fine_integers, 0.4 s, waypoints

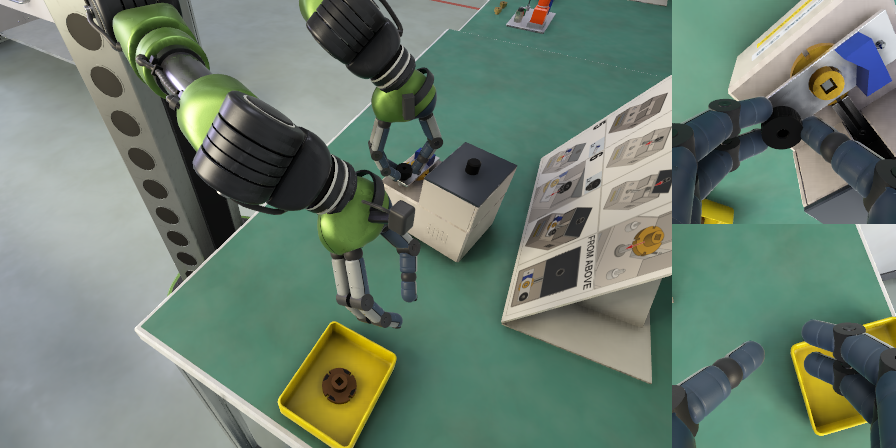R 487 -462 131, 52 -31 -80, -48 -88 3, 24, tips 0 -21 145, 12 20 146, -12 20 146. L 465 -203 115, 15 -9 -98, 94 32 12, 17, tips 0 18 146, 12 -16 146, -12 -16 146. Base. Camera 479 -709 522, -16 65 -74, 97 24 0
48686,-46203,13069,27361,-6865,9011,2388,0,-2120,14507,1151,1966,14647,-1152,1991,14638,46479,-20264,11513,17420,24018,281,1737,0,1841,14590,1151,-1579,14575,-1152,-1633,14580,0,0,0

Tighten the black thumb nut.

48713,-46209,13055,27361,-6867,9006,2384,0,-2126,14503,1152,1961,14650,-1152,1933,14619,46604,-20369,11522,25290,15590,1497,209,0,1024,14315,1152,-1044,14439,-1151,-1239,14457,-10,-10,1
